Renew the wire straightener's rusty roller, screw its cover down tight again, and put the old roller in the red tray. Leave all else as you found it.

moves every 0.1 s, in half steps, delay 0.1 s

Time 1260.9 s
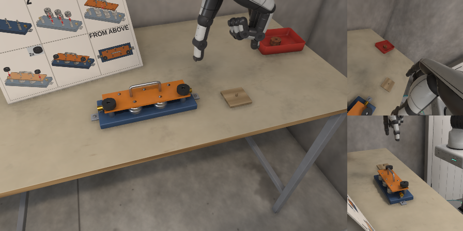C546 R528575377500600500594500533083t521495677i521637678m509561605r486557594l470556584e568486287

hold
hold
hold
hold
hold
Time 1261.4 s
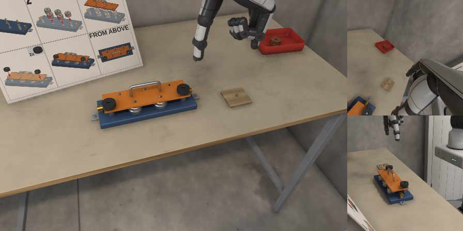C546 R528575377500600500594500533083t521495677i521637678m509561605r486557594l470556584e568486287

hold
hold
hold
hold
hold
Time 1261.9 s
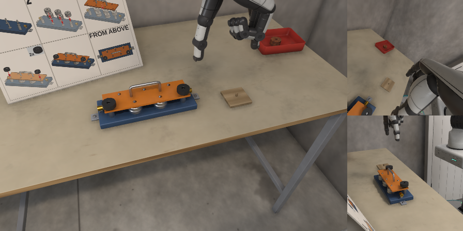C546 R528575377500600500594500533083t521495677i521637678m509561605r486557594l470556584e568486287

done
